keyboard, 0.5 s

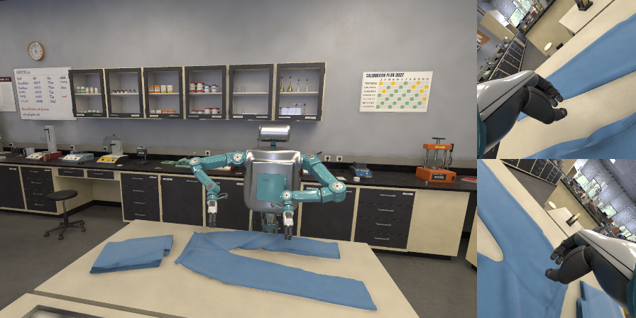R -140 614 1222, 0 99 -10, -1 -10 -99, 21, tips 15 29 124, 21 65 125, 4 65 126. L 278 646 1156, 0 100 0, 1 0 100, 15, tips 15 -32 124, 21 -62 125, 4 -61 125. Base. Camera 778, 0 18 98, 100 -1 0

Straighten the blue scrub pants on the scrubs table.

B 10 26 -1.7
